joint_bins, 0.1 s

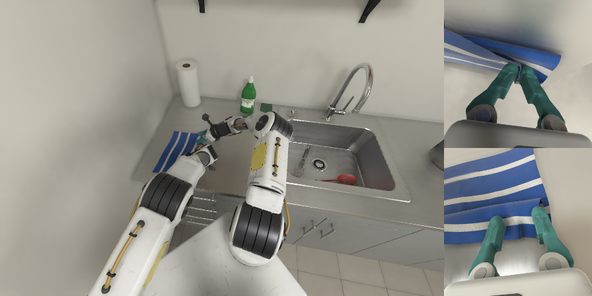R joints 54 76 36 74 33 38 63, 585 -317 937, 57 58 -58, 71 -70 -1, 35. L joints -60 67 -11 67 -39 49 -64, 474 -177 946, 55 29 -79, -53 85 -5, 2. Torso joints 762. Camera 5 -47 1657, 51 -35 -79, -57 -82 0

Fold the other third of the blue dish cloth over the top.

129 128 128 129 128 128 127 124 128 124 129 131 129 126 128 8 128
